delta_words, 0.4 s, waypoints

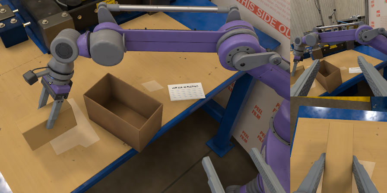R -284 679 472, -40 87 -31, -62 0 79, 50. L 153 460 230, -23 7 97, 97 7 23, 80. Camera 817, 0 78 63, 100 0 0

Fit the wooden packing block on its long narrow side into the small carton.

R right 61 up 69 near 12 ccw 25 close 10 L right 0
